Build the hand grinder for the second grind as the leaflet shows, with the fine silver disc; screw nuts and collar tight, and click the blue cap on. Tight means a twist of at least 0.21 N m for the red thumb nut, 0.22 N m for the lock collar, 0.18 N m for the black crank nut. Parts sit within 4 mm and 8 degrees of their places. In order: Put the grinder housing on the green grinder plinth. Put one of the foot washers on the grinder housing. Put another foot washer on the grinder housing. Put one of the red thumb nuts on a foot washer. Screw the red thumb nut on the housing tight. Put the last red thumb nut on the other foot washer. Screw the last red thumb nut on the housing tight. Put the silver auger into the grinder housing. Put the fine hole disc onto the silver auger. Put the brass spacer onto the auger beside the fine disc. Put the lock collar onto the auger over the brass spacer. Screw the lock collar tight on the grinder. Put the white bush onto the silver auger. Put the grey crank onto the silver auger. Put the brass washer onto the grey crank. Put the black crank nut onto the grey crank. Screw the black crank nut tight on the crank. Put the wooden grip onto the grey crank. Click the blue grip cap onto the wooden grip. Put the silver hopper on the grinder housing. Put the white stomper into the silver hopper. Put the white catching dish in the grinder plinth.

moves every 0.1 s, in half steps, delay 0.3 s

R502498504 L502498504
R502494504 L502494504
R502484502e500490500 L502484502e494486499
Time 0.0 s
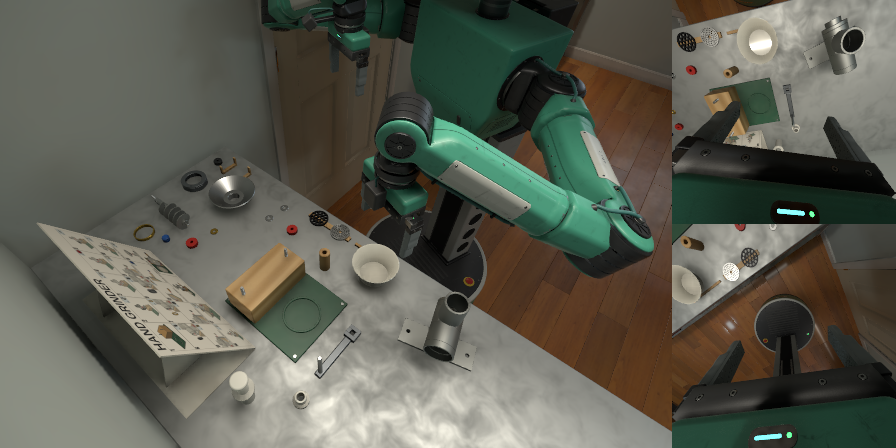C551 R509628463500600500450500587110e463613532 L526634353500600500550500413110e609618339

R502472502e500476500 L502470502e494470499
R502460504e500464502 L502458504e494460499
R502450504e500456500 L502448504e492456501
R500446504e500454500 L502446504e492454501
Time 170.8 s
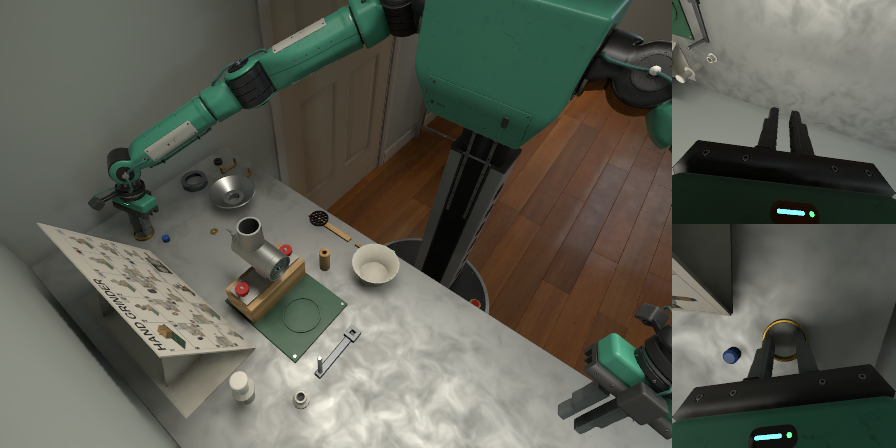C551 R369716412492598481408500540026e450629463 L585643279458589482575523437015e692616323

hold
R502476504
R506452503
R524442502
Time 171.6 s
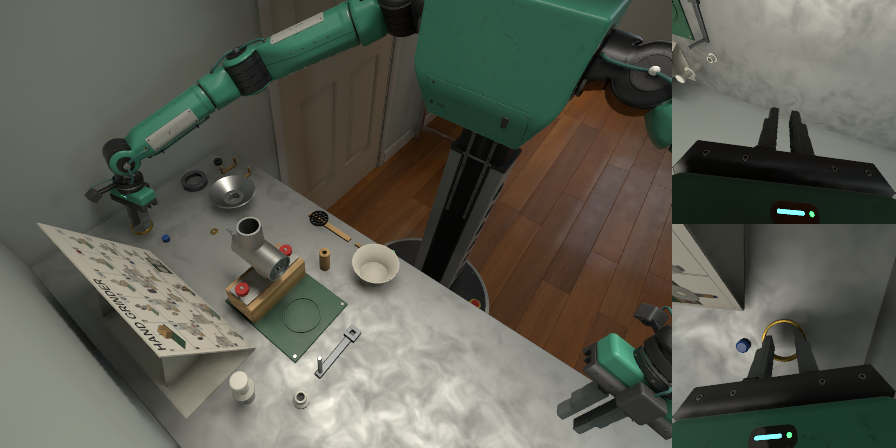C551 R374706412491598481408500540026e447625479 L585643279458589482575522437015e692616323

R635486495506438499500e501480554
R635490497506434497500
R637494497506432497500
R635498495504432496500
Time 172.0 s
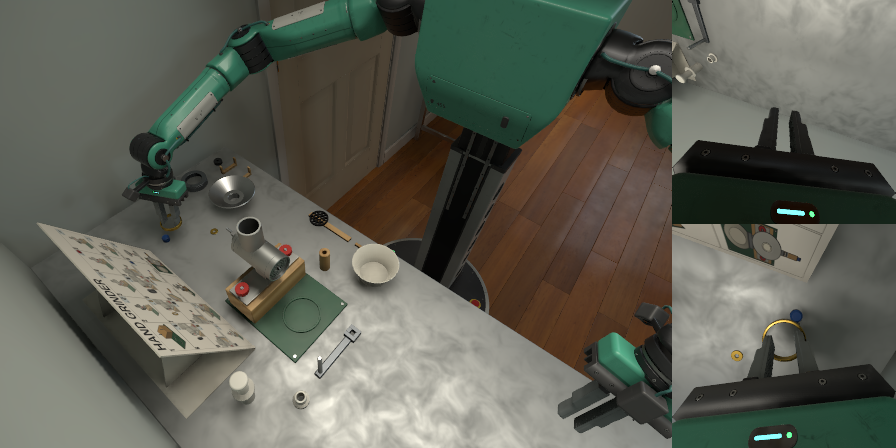C551 R400702410496599483400497506026e447621497 L585643279458589482575523437015e692616323

R635500493502430496500
R633500493500430496500
R633500495499430494500
R633500495497432494500
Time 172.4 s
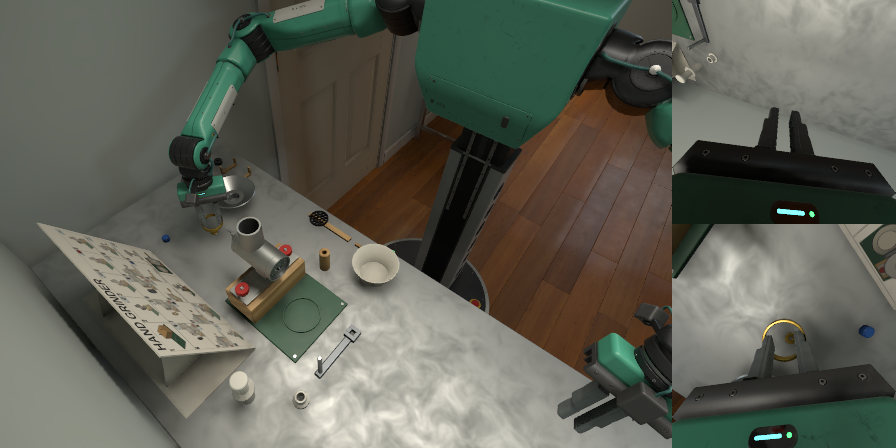C551 R428701409505599487409499458026e448619503 L585643279458589482575522437015e692616323

R637500495497434494500
R637506495495434493500e500514478
R631514493495440493500
R613524493496462496500
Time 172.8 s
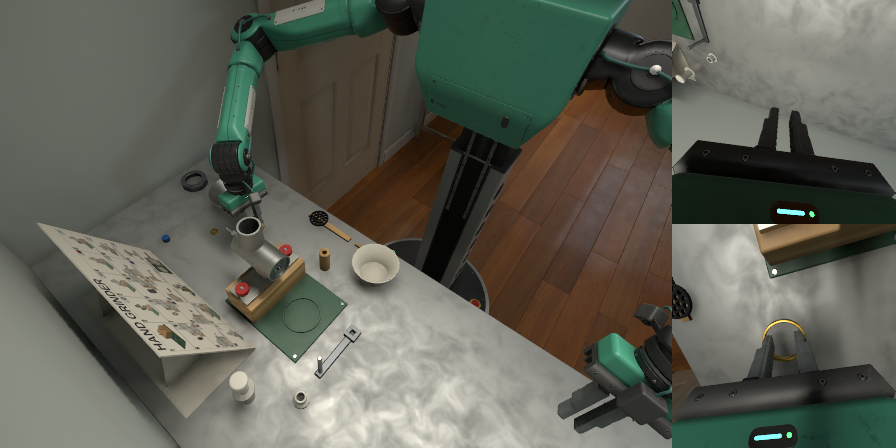C551 R453702408513599490437501422027e449621503 L585644279458589482575522437015e692616323

R591534493
R555538497
R520534500
R504522502
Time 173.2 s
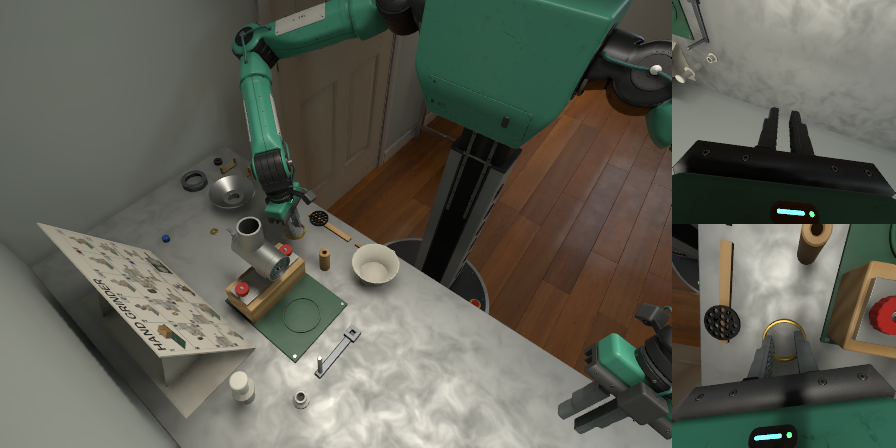C551 R479706407519598493468500405027e449625499 L585644279458589482575523437015e692616323

hold
hold
R500498502
hold
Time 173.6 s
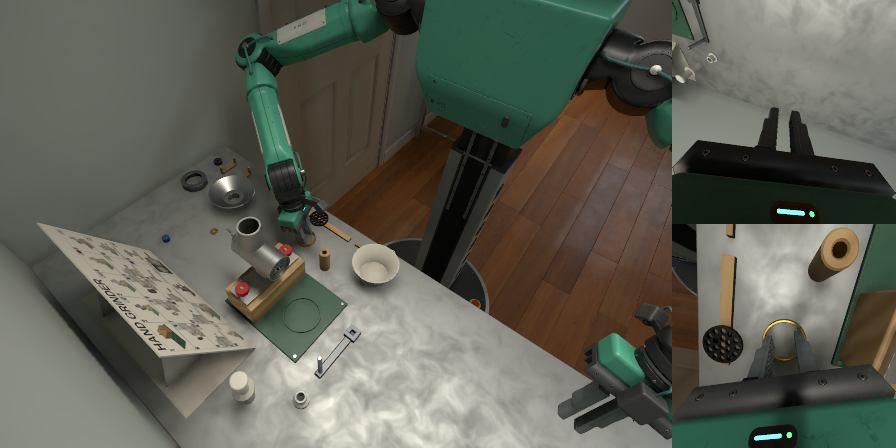C551 R484712406519598493467500405027e451630496 L585643279458589482575523437015e692616323

hold
hold
R498500504
hold
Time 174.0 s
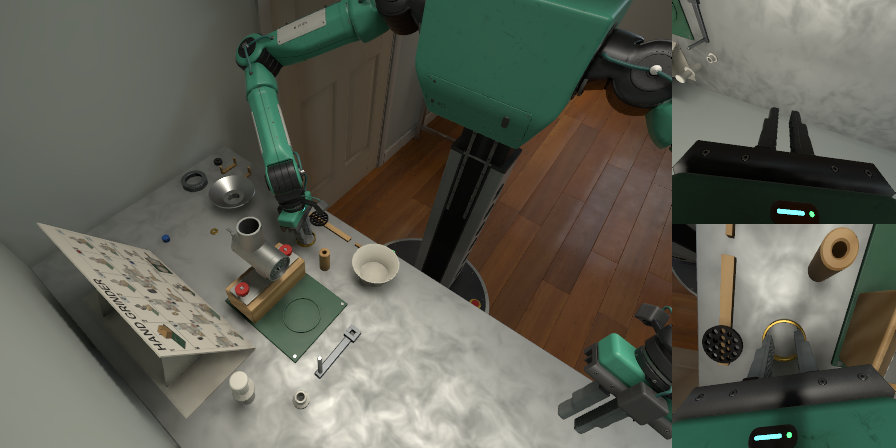C551 R484712406520598493467500405027e451630496 L585644279458589482575523437015e692616323

R500498502
hold
hold
R500508502
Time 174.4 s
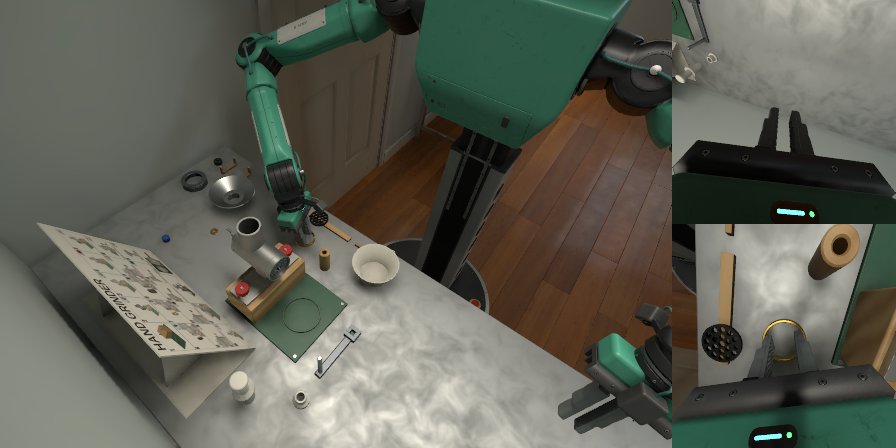C551 R484712407520598493467500405027e451630496 L585644279458589482575523437015e692616323

R500518502
R500520502
R498516500
R500508500
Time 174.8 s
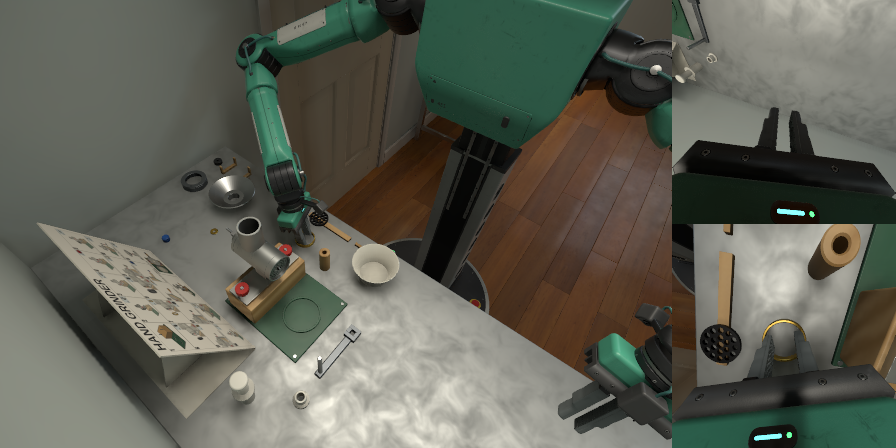C551 R484714406520598493467500405027e451631496 L585644279458589482575523437015e692616323

hold
R500500502500498500490
R500500502500498500490
R500500502500500500490
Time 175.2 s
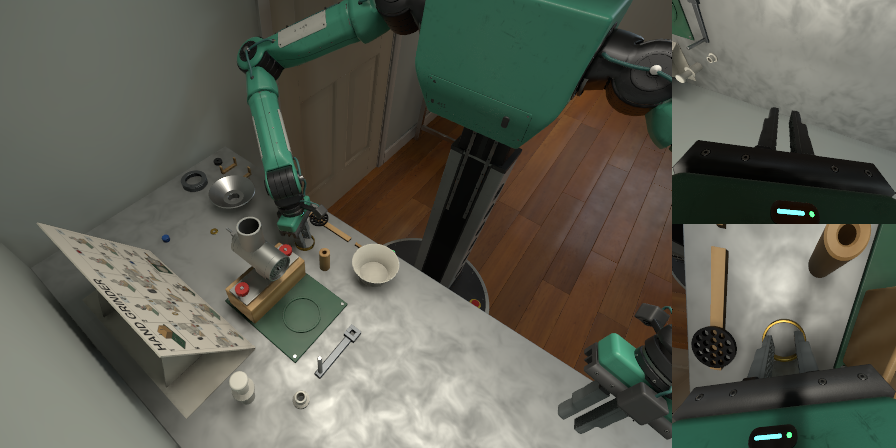C551 R483716406520598493467500405026e452632495 L585644279458589482575523437015e692616323

hold
R500500502500500500490
hold
hold
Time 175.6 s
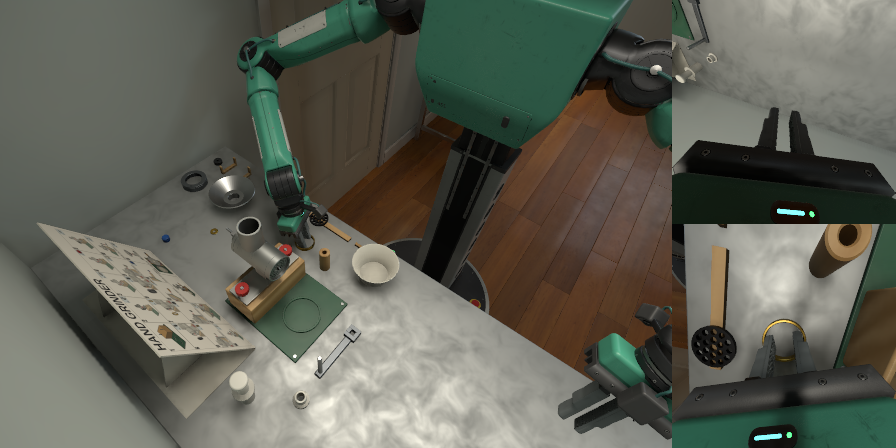C551 R483717406520598494468500405016e452632495 L585644279458589482575523437015e692616323

hold
R502472502 L482510524
R498446502496496502500 L461522550
R482422500487472509500 L442530575
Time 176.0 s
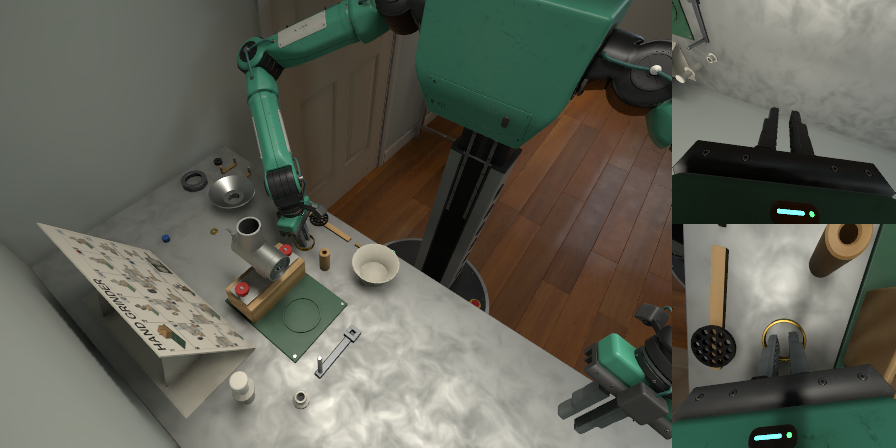C551 R483717406520598494468500405013e452632495 L585644279458589482575523437015e692616323

R466406499477444514500 L431534590500502500503
R442396496474430520500e481432534 L426536597500506498500
R424392497474426524500e484430537 L426536599498510496497
R420394494476430524500e490438537 L426536599497514494500
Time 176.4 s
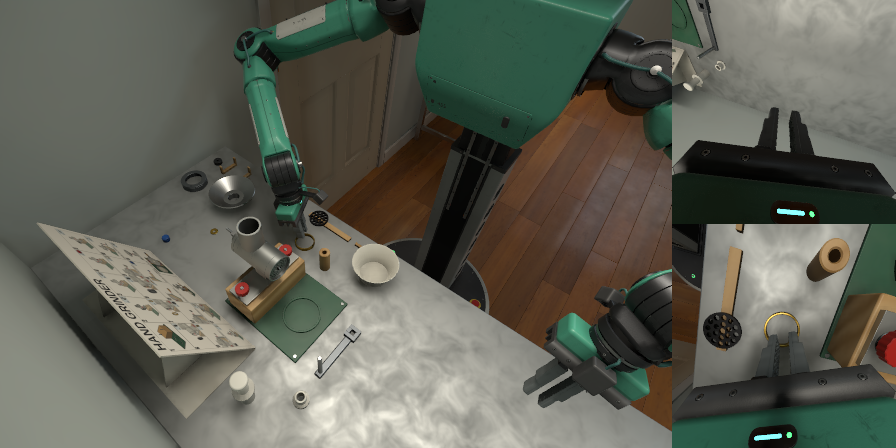C551 R481704406517598490482493402013e450627498 L575649290458589482574523437015e687621322

R420398494478432524500e494444536 L426540601497518494493
R418400496479434526500 L426540601497518494500
R412400497481434530500 L426538599497518494500
R412398497483432532500 L424534597495518493500
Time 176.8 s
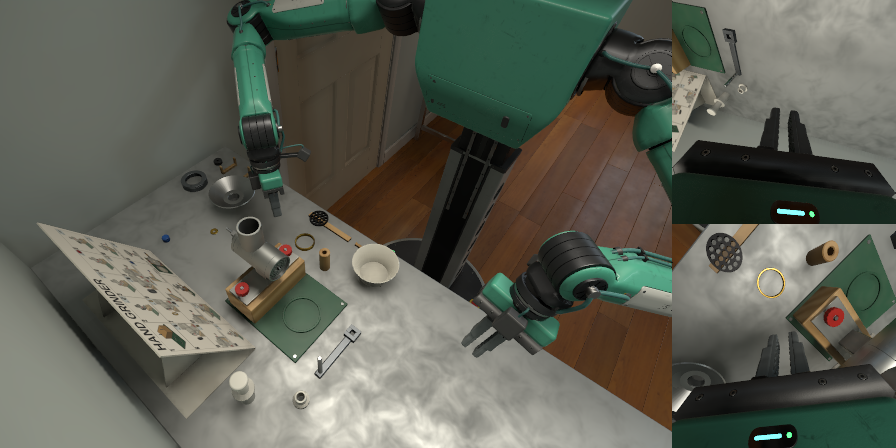C551 R463679404508597476543475413013e447610508 L557659314460590485569518430011e668636320

R416400496483432534500 L422534595497520494500
R422410494484432537500 L425534593497520494500
R428422495486432541500 L428536595497520494503
R450442495488438539500 L430536596497522494500
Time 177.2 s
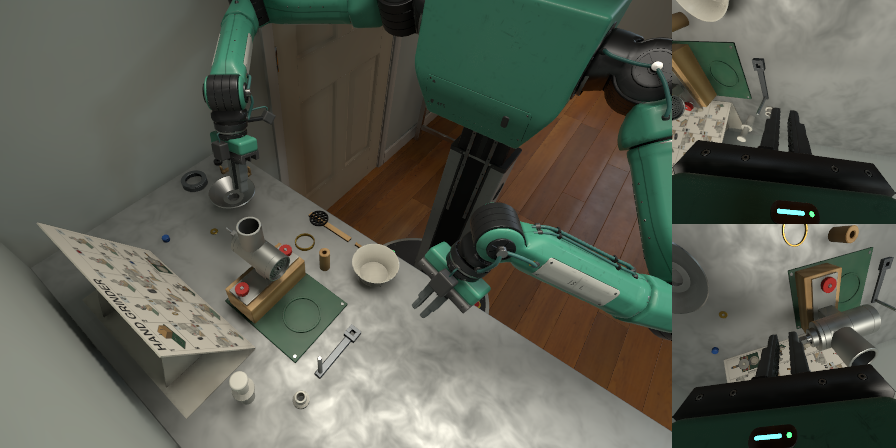C551 R444657403501594465584481449013e447601515 L540667334463592487559513420011e646646322

R470462497491450533500 L430536596497522494495e401518528
R490482499496472520500 L430536596497522494500
L430540598497522494500
R504498498 L430542596499524494500
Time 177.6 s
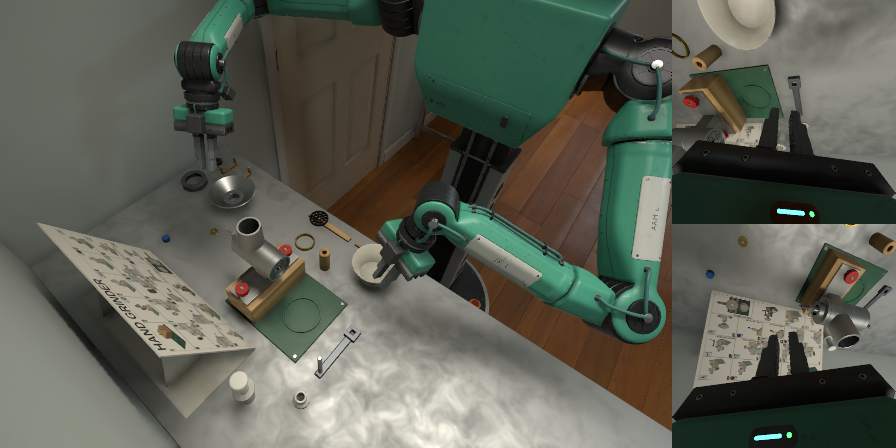C551 R432645402493589456600503492013e448597519 L523675355466594490546507412008e624652327

L431542594499526494500
L431540594497526494500
L430540596497528494503
L433542594499532494503e414492556
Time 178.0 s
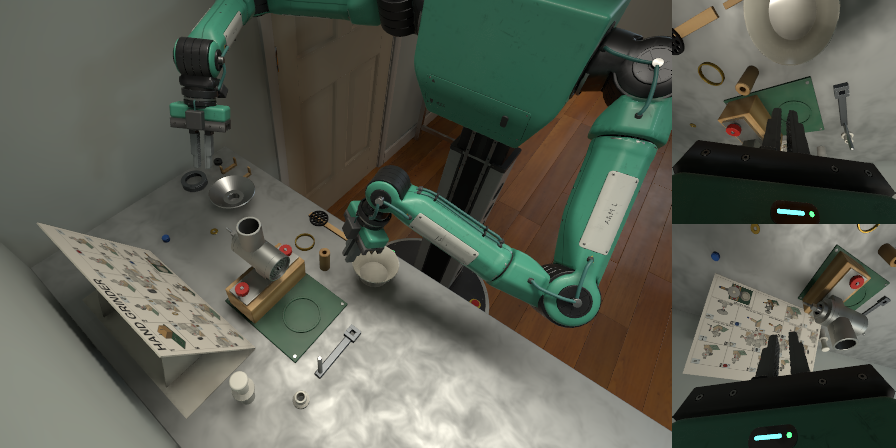C551 R431644402492589455600506495013e448597519 L507684375470595494530503405008e604656337

L435546590499534494497e418488556
L442550583499536492500
L451552572499536492500
L469550545500528496500
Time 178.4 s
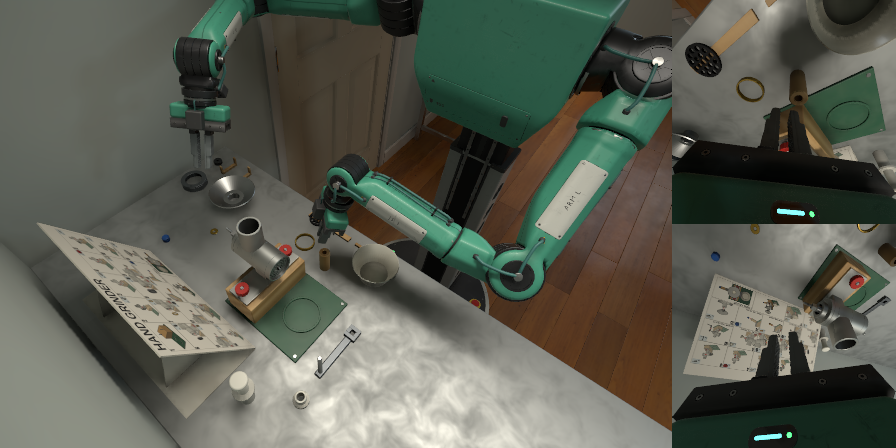C551 R431644402492589455600506495013e448597519 L492694396475597498507500400006e585654350

L488542521502518498500
L501524506502510500500
L504506500
hold
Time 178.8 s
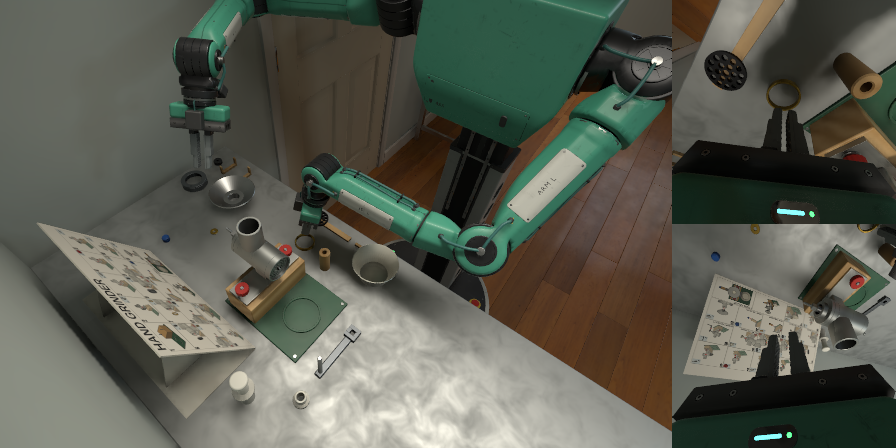C551 R431644402492589455600506495013e448597519 L484705406480598502487499401006e576654359

hold
R502498502
hold
hold
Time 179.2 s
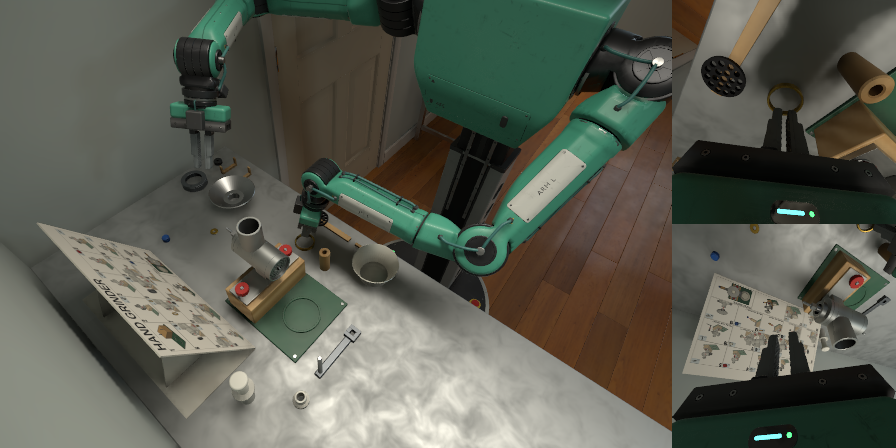C551 R431644402492589455600506495013e448597519 L484706406479598503485500401006e577654359

R506496499
hold
hold
hold
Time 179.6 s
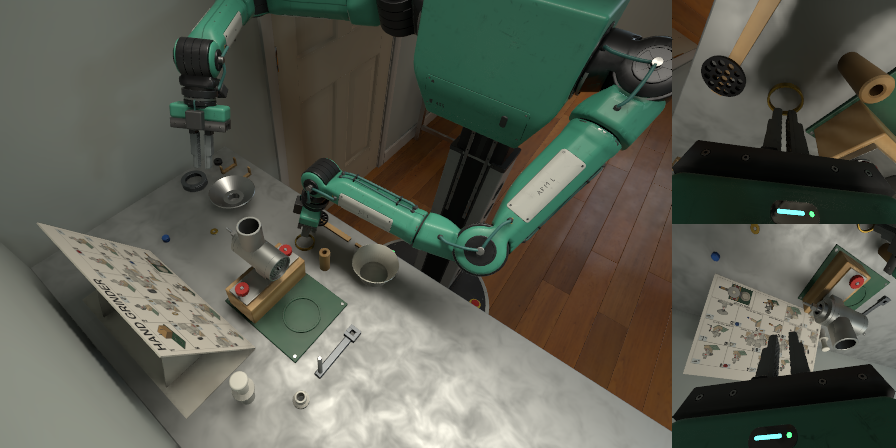C551 R431644402492589455600506495013e448597519 L484706406479598503485500401006e577654359

L498512502
R504498500 L496528502
L496536502
L498534500500500500500
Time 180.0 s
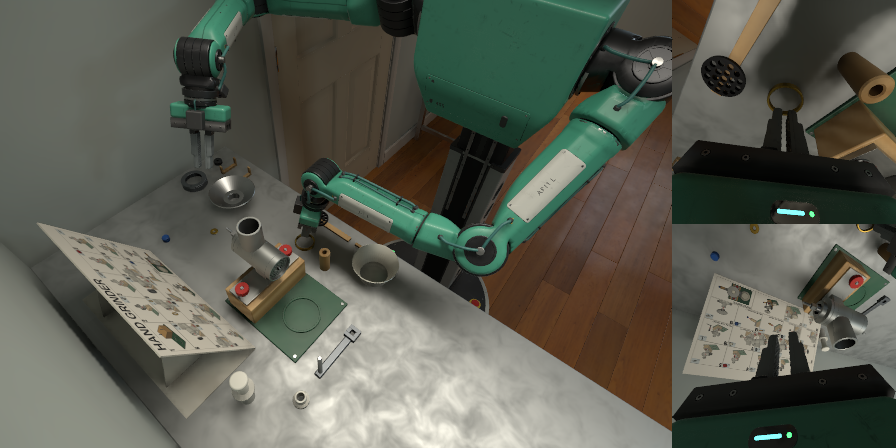C551 R431644402492589455600506495013e448597519 L484707406479598503485500401006e577654359

L500530498
L502524498500500500525
L504512498
L502502500
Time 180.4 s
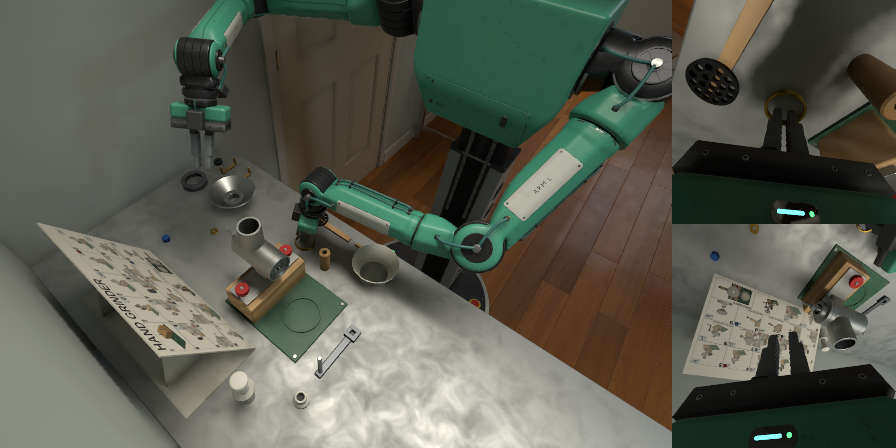C551 R431644402492589455600506495013e448597519 L482715406480598503485500401006e577656362

L502502500
hold
hold
L504478500
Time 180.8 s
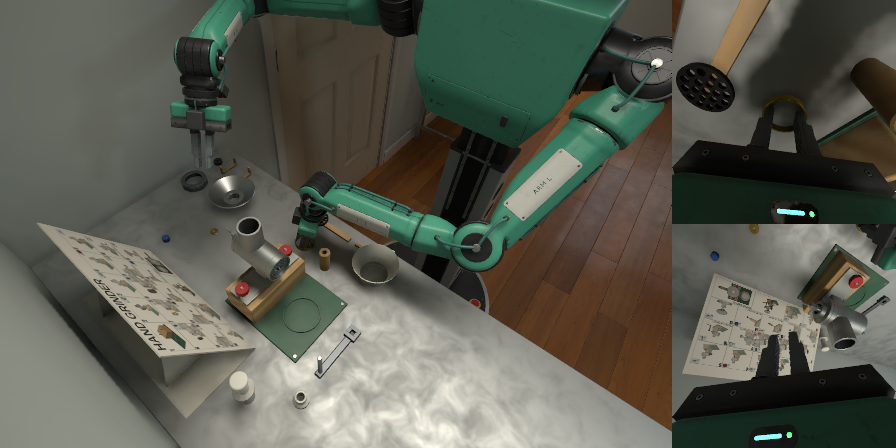C551 R432644402492589455600506495013e448597519 L483717406480598503485500401027e577656362

L506456503502498502500e495488485
L515446515509490511500
L533450527516478520500
L560452542527468529500
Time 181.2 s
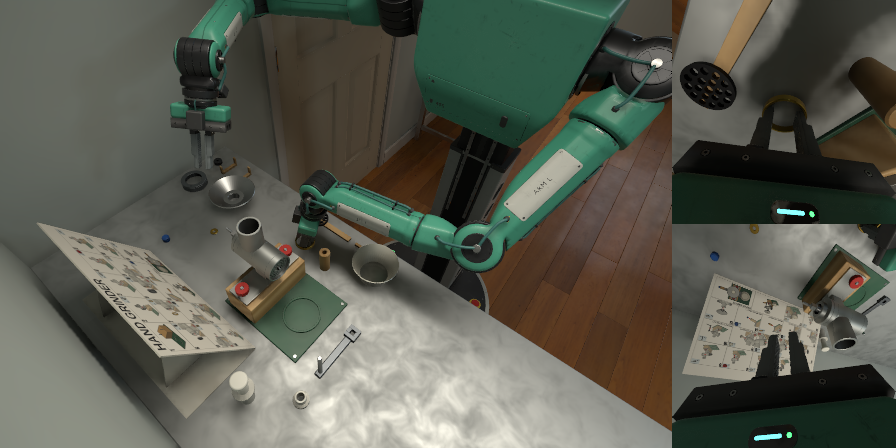C551 R431644402492589455600506495013e448597519 L483712406479598503485500401027e577655361

L580450548539462536500
L588448527548460539500
L583446494554458541500
L563446450560460540500
